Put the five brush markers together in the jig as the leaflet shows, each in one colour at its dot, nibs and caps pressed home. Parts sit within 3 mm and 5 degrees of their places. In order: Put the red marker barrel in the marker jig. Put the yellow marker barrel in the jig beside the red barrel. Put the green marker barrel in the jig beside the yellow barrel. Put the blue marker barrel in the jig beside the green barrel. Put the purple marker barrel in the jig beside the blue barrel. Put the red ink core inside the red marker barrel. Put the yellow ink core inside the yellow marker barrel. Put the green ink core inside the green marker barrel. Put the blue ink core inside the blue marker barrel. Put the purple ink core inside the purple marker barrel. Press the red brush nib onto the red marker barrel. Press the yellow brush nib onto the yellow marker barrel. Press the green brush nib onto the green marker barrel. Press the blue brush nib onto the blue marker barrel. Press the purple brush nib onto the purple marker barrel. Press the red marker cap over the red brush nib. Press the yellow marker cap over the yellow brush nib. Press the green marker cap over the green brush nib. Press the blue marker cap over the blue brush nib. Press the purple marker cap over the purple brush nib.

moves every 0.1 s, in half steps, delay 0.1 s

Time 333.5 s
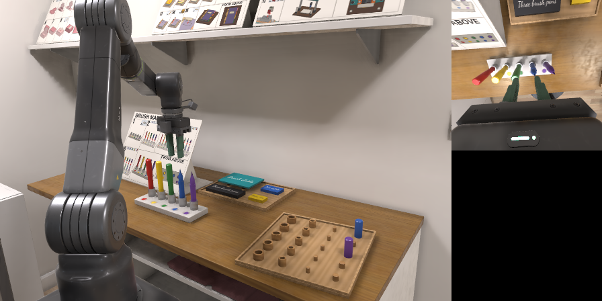C516 R454586539500600500579500438033e431483461

R589502456
R593508455500500500505
R593510455
R593510455
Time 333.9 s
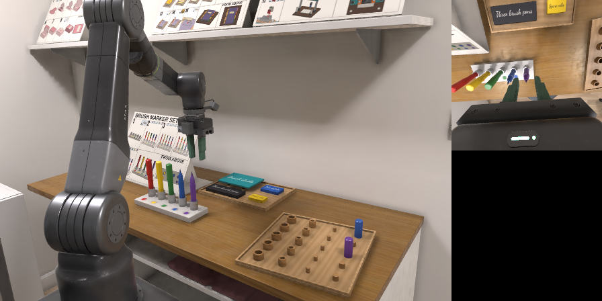C516 R473586531500600500579500438033e439482457

R596510453
R596508451
R596508451
R596510451
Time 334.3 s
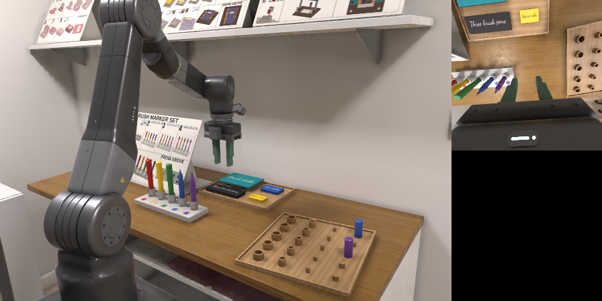C516 R494588521499600500579501438038e448483455

R594512451
R595510449
R594510451
R594512453
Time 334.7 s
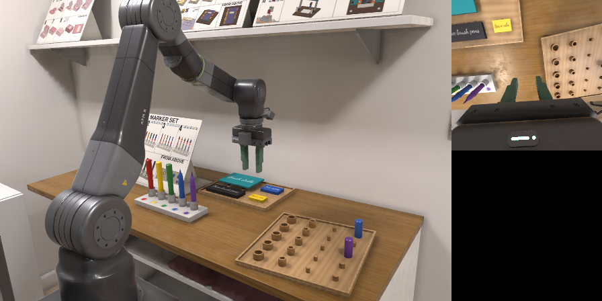C516 R515591510499600500579501438038e458485454

R593510455
R593508455
R593506457
R593508457
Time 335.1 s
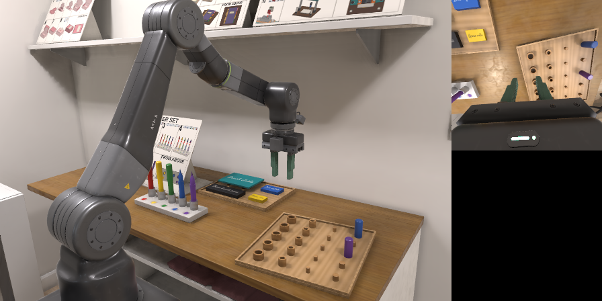C516 R536593501499600500579501438038e470490454

R593510455
R593512455
R591516454
R589522456
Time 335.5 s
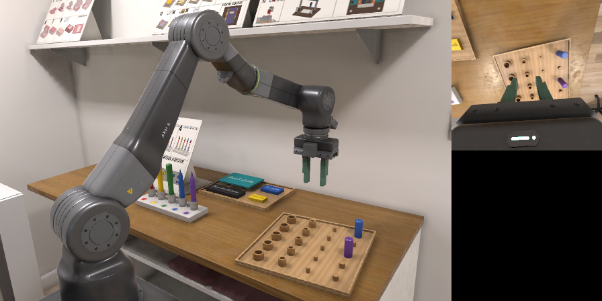C516 R558596491499600500579501438038e483496453

R580530457
R568536463
R551542472
R538548481
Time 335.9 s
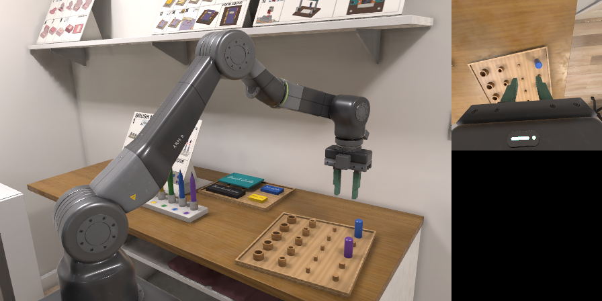C516 R576603482499600500579501438038e496506452

R526552488
R517554492
R507554496
R502550501
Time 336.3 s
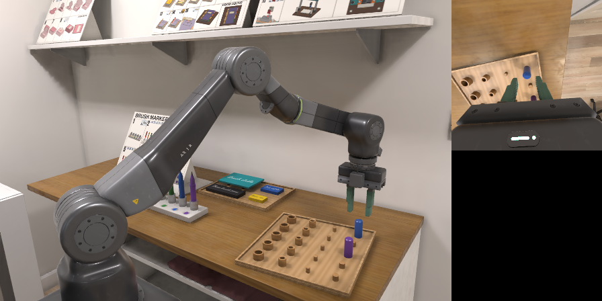C516 R583614479499600500579500438038e504514452

R498538501
R496526499
R496512499
R498502499
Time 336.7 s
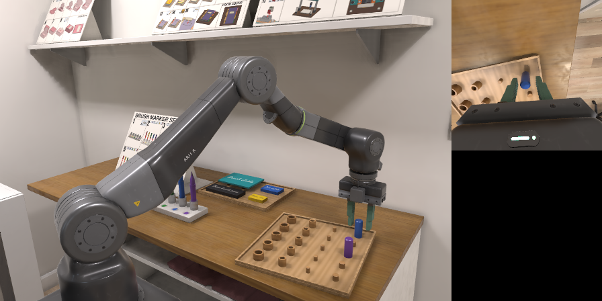C516 R583624479500600500579500438038e506519454

hold
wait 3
R496498501
R495498503
hold
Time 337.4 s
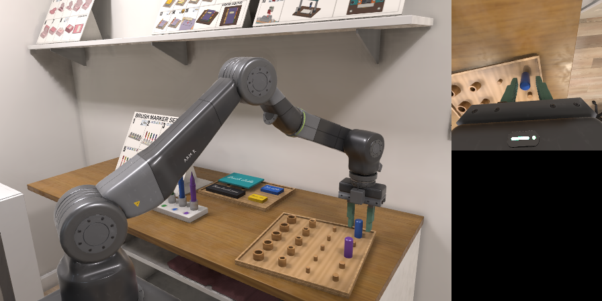C516 R583624479500600500579500438038e506519454

hold
hold
R496502499
R496508499
R496510501
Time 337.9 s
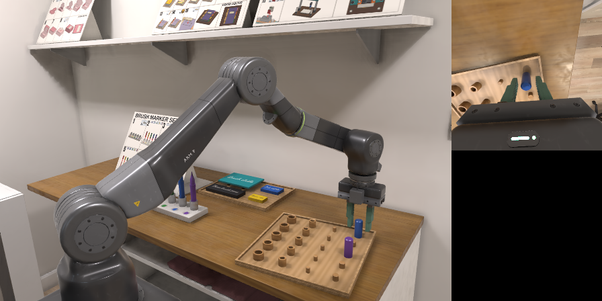C516 R583624479500600500579500438038e506519454

R496508501
R496506501
R496504501
hold
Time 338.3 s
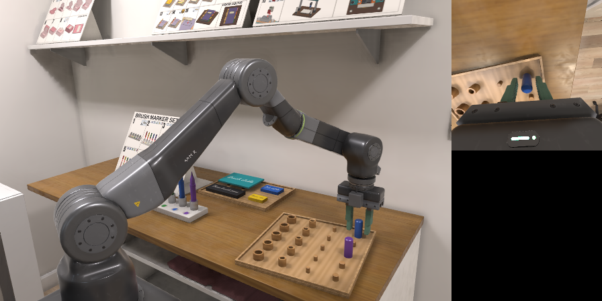C516 R583627479500600500579500438038e507520455

hold
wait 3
R498498499500500500462
hold
hold
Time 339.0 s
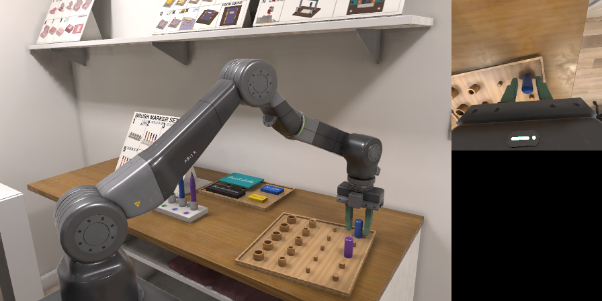C516 R582627480500600500579500438036e507520455

hold
hold
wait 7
R499486498
R499474498
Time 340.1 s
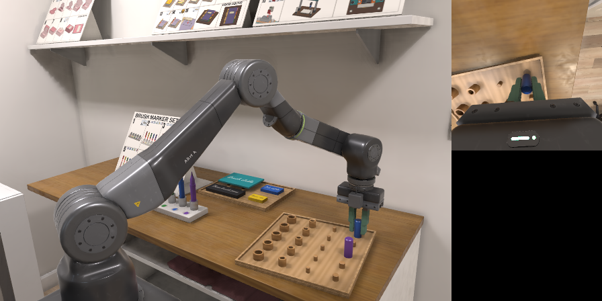C516 R582627479500600500579500438020e507520455

R496460499
R495448503
R492432506
R486422507
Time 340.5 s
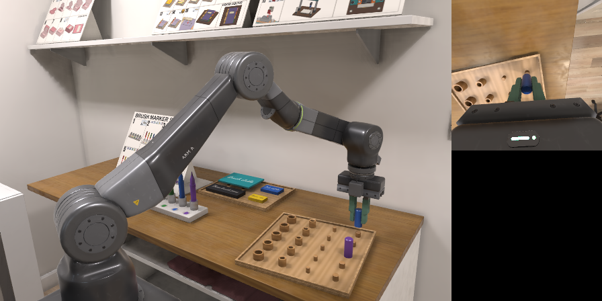C516 R582617480500600500579500438020e505516453

R477416508
R470416511
R458424518
R448432523
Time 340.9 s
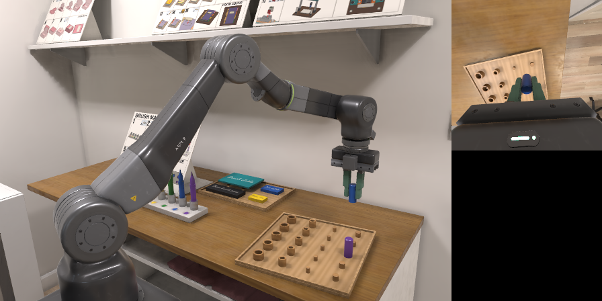C516 R577600482500600500579500438020e498507451

R436440528
R427448532
R415458537
R406468543
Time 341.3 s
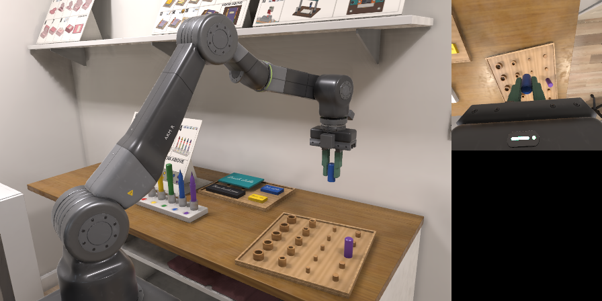C516 R563587488500600500579500438020e486497451

R403478546
R401486544
R400490541
R400490541
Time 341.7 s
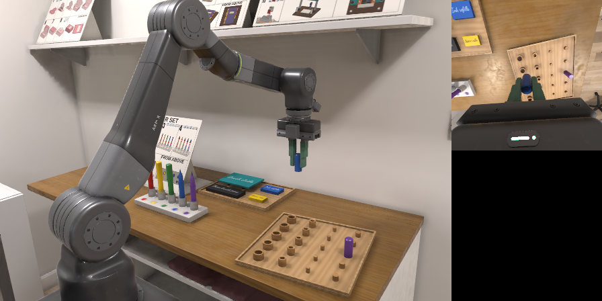C516 R541583498500600500579500438020e472489451

R400492541
R400494541
R402494542
R402494542
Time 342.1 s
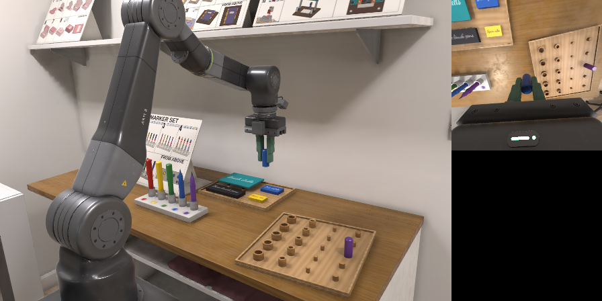C516 R519582508500600500579500438020e459484451

R402494542
R399494543
R398494541
R398492539
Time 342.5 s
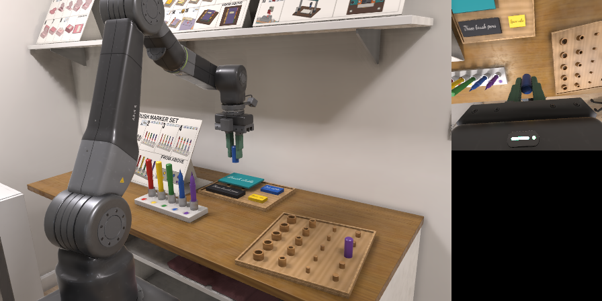C516 R497581517500600500579500438020e449481451

R400492539
R402496540
R405500538
R410502536
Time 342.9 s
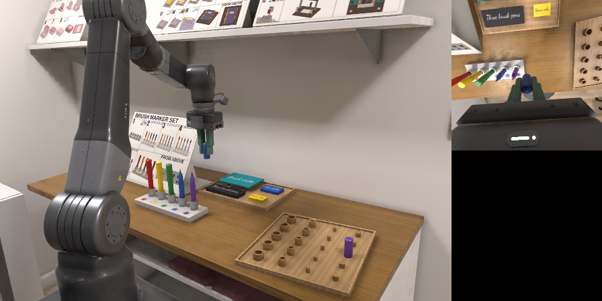C516 R476580526500600500579500438020e440480452

R421508532
R434514528
R451520520
R466524511
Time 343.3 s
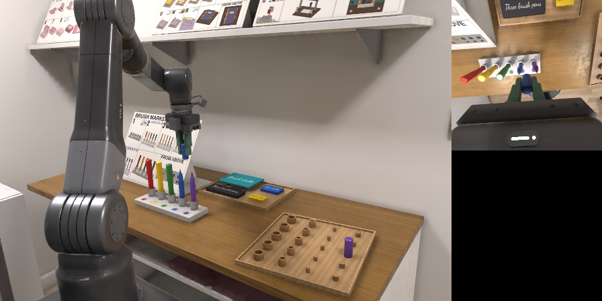C516 R459583534500600500579500438020e434481455

R479526507
R491524504500500500500
R496512499
hold
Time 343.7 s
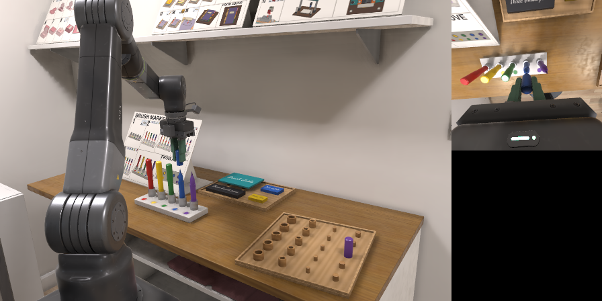C516 R455588535500600499579500438020e432483459

hold
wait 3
R503498497
hold
R503500497
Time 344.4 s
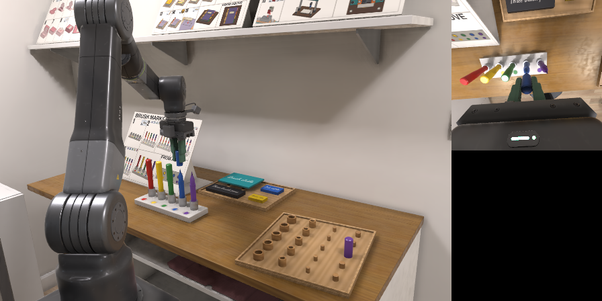C516 R455588535500600500579500438020e432483459

R501500496
hold
hold
R498506499
R496516499
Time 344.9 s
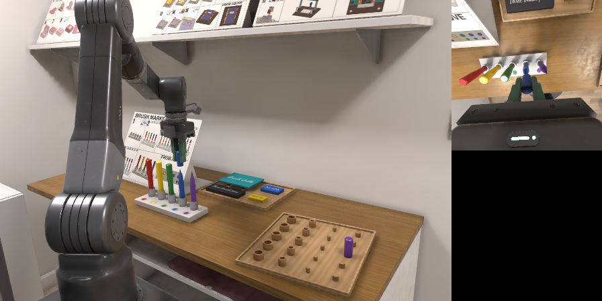C516 R455588535500600500579500438020e432483459

R496520499
R498520499
R501516498
R501510496
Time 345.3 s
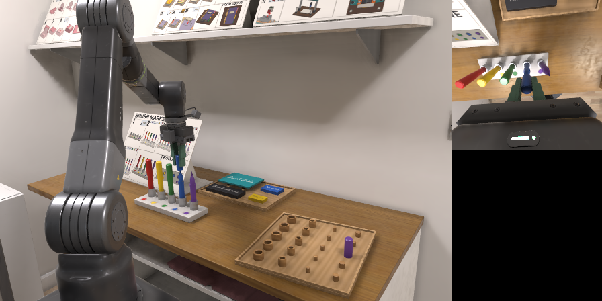C516 R455593536500600499579500438020e432484461

hold
hold
hold
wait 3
R499502498
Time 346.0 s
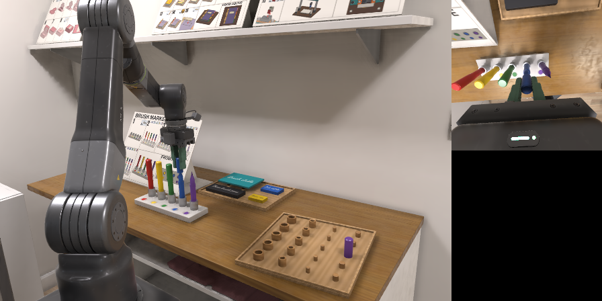C516 R455594535500600500579500438020e432484462

hold
R499504498
hold
R501502498
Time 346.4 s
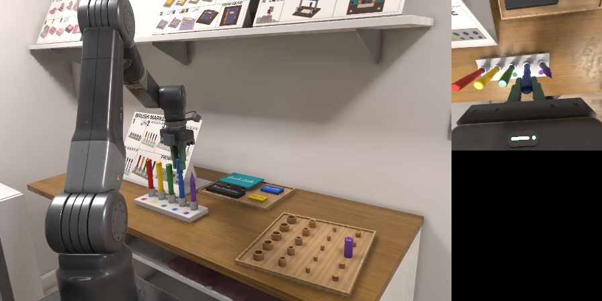C516 R455595536500600500579500438020e432484462

R501504498
R501506496
R501508496
R501508496
